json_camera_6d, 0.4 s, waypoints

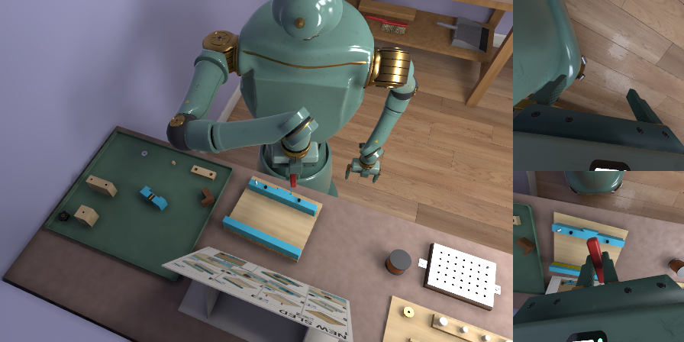R 98 10 1013, 3 52 85, 100 -2 -2, 15. L 467 31 1682, 3 53 85, 99 13 -12, 110. Base. Camera 1871, -3 -53 -85
{"right": {"position": [0.098, 0.010, 1.013], "rotation": [-0.007, -0.852, 0.523, 0.999, -0.024, -0.024], "gripper": 0.015}, "left": {"position": [0.467, 0.031, 1.682], "rotation": [0.169, -0.839, 0.517, 0.985, 0.127, -0.116], "gripper": 0.110}, "base": [0.000, 0.000, 0.000]}

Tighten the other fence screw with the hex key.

{"right": {"position": [0.112, 0.016, 1.010], "rotation": [-0.650, -0.637, 0.414, 0.760, -0.562, 0.327], "gripper": 0.000}, "left": {"position": [0.467, 0.031, 1.682], "rotation": [0.169, -0.839, 0.518, 0.985, 0.127, -0.116], "gripper": 0.110}, "base": [0.000, 0.000, 0.000]}
